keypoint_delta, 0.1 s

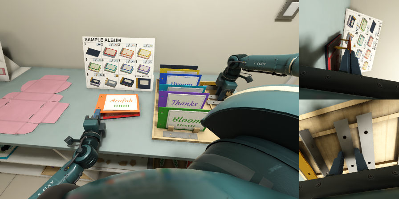R 390 458 502, 0 100 0, -8 0 -100, 27. L -239 431 362, -13 8 99, 11 -99 10, 1. Base. Head -36 44. Camera 486, 0 69 72, 100 0 0

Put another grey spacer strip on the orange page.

R500481499499499492501499507 L501501500500507499501498500 B500500500
